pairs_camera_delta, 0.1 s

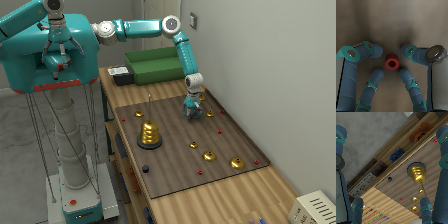R -400 -209 1172, -4 80 60, 94 -18 30, 126, tips 0 -73 123, 72 0 123, 0 72 123, -72 0 123. L 123 21 1616, -3 80 60, -41 53 -74, 36, tips 0 25 123, 25 0 123, 0 -25 123, -24 0 123. Base. Camera 998, 3 -80 -60

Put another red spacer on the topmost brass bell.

R: position x=+0 y=+0 z=+0 thumb thumb_x=+0 thumb_y=+0 thumb_z=+0 middle middle_x=+0 middle_y=+0 middle_z=+0 | L: position x=+0 y=+0 z=+0 grip=-11 thumb thumb_x=+0 thumb_y=-6 thumb_z=+0 index index_x=-5 index_y=+0 index_z=+0 middle middle_x=+0 middle_y=+6 middle_z=+0 ring ring_x=+4 ring_y=+0 ring_z=+0 | base forward=+0 left=+0 turn_left=+0.0
